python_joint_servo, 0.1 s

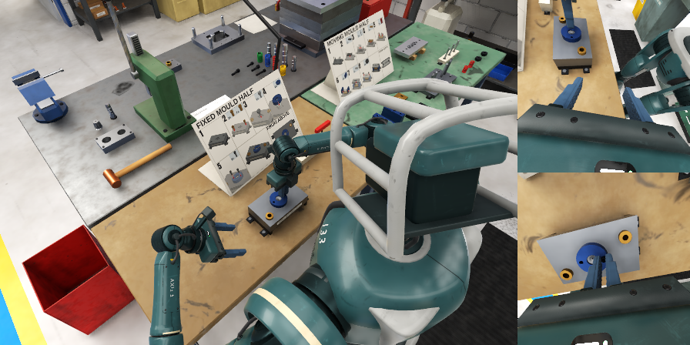R joints 59 38 -71 111 -113 98 68, 405 -139 88, 0 0 -100, -1 -100 0, 9. L joints 27 41 -30 111 -82 88 -62, 356 105 140, -25 -73 -64, -94 33 0, 73. Torso joints 465. Base. Camera -10 322 948, 48 -41 -77, -68 -73 -3
right.servo_j([1.028, 0.669, -1.231, 1.939, -1.971, 1.705, 1.182])
right.gripper.move(0.009)
left.servo_j([0.477, 0.711, -0.530, 1.936, -1.438, 1.540, -1.090])
left.gripper.move(0.073)
torso.move(0.465)
base.move(0.000, 0.000, 0.000)

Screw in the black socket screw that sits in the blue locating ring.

right.servo_j([0.983, 0.653, -1.176, 1.931, -2.008, 1.741, 1.630])
right.gripper.move(0.006)
left.servo_j([0.478, 0.710, -0.531, 1.933, -1.438, 1.541, -1.090])
